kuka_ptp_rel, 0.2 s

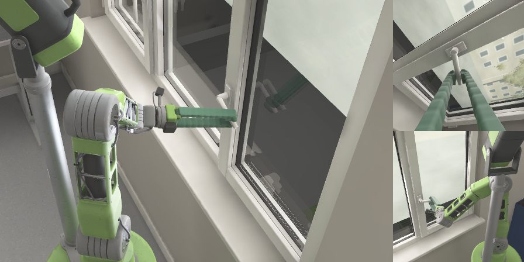R joints -52 0 139 80 -64 65, 565 181 1444, 95 -23 -23, 14 -33 93, 16. Torso joints 180. Camera -127 -816 2595, 35 61 -71, 88 -47 3

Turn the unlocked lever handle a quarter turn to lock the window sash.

PTP_REL {A1 -0.47, A2 1.30, A3 -0.83, A4 1.20, A5 0.85, A6 8.21}
GRIP(0.3)
